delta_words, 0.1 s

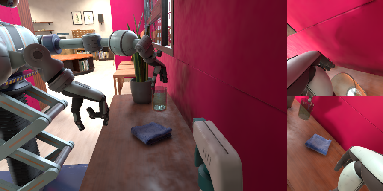R -151 228 467, 0 100 0, 93 -1 38, 33, tips 15 14 125, 15 80 126, 6 43 74, -10 40 66. L 73 225 904, -1 100 0, -61 0 -79, 96, tips 15 12 123, 21 -104 125, 4 -106 126, -12 -107 121. Camera 974, -1 31 95, 100 4 0

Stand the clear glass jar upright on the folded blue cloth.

R right 0 open 1t500500500i499501500m500500501r500500500 L down 19 away 2 tipaway 0t500500500i500498500m500500500r500500500
